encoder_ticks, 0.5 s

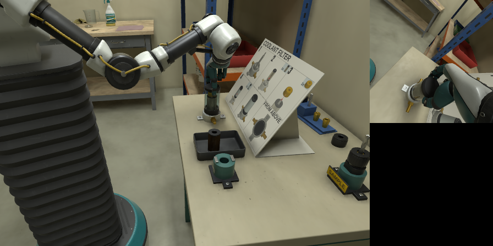R joints 39 12 75 45 -99 -61, 562 -227 127, 0 0 -100, 37 93 -1, 52, tips 15 12 125, 24 80 126, 6 80 126, -10 40 66, -22 39 59. Torso joints 461. Base. Camera 109 -951 491, 36 78 -52, 90 -43 -2
2491,2188,2901,2565,921,1349,52,15,12,125,24,80,126,6,80,126,-10,40,66,-22,39,59,461,0,0,2048

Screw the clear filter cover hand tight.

2333,2054,3113,2079,1117,2006,35,20,60,108,21,54,120,6,55,117,-10,40,60,-21,40,55,461,0,0,2048
